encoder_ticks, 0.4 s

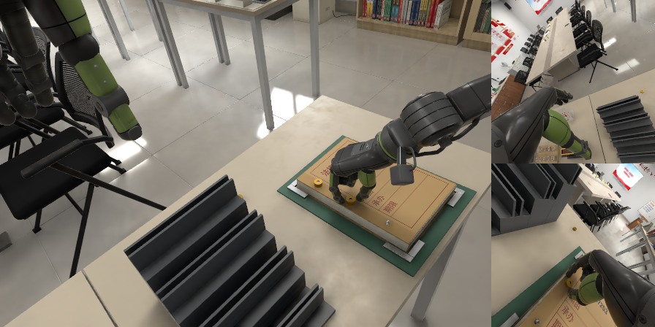R joints 55 83 -68 130 -131 58 -127, 407 -311 48, 0 -1 -100, 100 9 0, 8, tips 6 31 125, 25 61 126, 6 45 70, -10 41 62, -21 40 56. L joints 112 7 -53 68 61 -115 50, 515 29 450, 0 0 -100, -100 0 0, 96, tips 15 12 123, 21 -106 124, 4 -106 125, -13 -107 122, -28 -104 102. Torso joints 336. Camera 270 132 567, 49 -57 -66, -83 -53 -16
2671,2991,1277,3531,561,2704,598,8,6,31,125,25,61,126,6,45,70,-10,41,62,-21,40,56,3324,2128,1442,2827,2742,740,2618,96,15,12,123,21,-106,124,4,-106,125,-13,-107,122,-28,-104,102,336

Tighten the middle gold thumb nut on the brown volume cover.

2671,2991,1277,3531,561,2704,598,0,15,47,122,22,43,121,6,45,69,-10,41,62,-21,40,56,3324,2128,1442,2827,2742,740,2618,96,15,12,123,21,-106,124,4,-106,125,-13,-107,122,-28,-104,102,336
